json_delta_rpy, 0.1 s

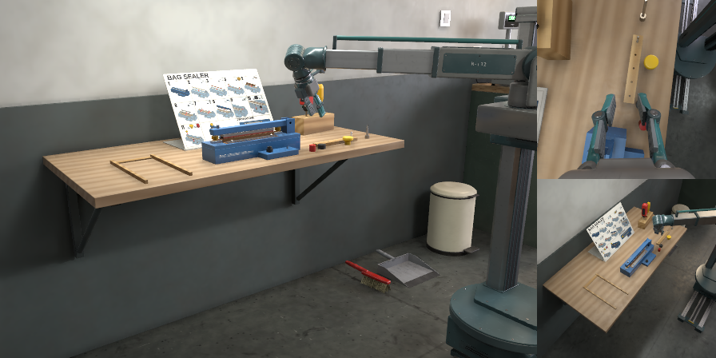R 472 -564 950, -50 -9 -86, -18 98 0, 36. Base. Camera 1687 866 1227, -55 -79 -27, -82 58 -1

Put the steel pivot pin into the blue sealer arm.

{"arm": {"position": {"x": -18.4, "y": 2.5, "z": -4.8}, "rotation": {"roll": -0.7, "pitch": 2.7, "yaw": 2.8}}}
